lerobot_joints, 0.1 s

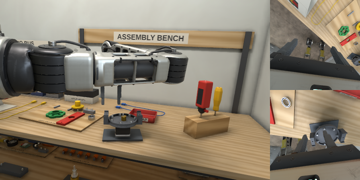R joints 99 86 -89 118 -80 105 -143, 312 -378 975, -14 1 -99, -6 -100 0, 52. L joints 113 24 -83 80 -71 109 -119, 455 98 1138, 0 0 -100, 0 -100 0, 110. Torso joints 378. Base. Camera -357 -295 1176, 94 -26 -22, -25 -97 5
{"right_j1.pos": 99.1, "right_j2.pos": 85.7, "right_j3.pos": -89.3, "right_j4.pos": 118.3, "right_j5.pos": -79.9, "right_j6.pos": 104.8, "right_j7.pos": -142.6, "right_grip.pos": 47, "left_j1.pos": 113.3, "left_j2.pos": 23.8, "left_j3.pos": -82.8, "left_j4.pos": 79.9, "left_j5.pos": -71.0, "left_j6.pos": 109.4, "left_j7.pos": -119.3, "left_grip.pos": 100, "t1.pos": 378.3, "forward.pos": 0.0, "left.pos": 0.0, "turn_left.pos": 0.0}

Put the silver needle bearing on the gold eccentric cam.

{"right_j1.pos": 98.2, "right_j2.pos": 78.9, "right_j3.pos": -93.5, "right_j4.pos": 115.3, "right_j5.pos": -82.8, "right_j6.pos": 96.3, "right_j7.pos": -127.9, "right_grip.pos": 47, "left_j1.pos": 113.0, "left_j2.pos": 24.0, "left_j3.pos": -83.1, "left_j4.pos": 80.2, "left_j5.pos": -71.0, "left_j6.pos": 109.0, "left_j7.pos": -119.2, "left_grip.pos": 100, "t1.pos": 381.4, "forward.pos": -0.2, "left.pos": 0.0, "turn_left.pos": 0.0}
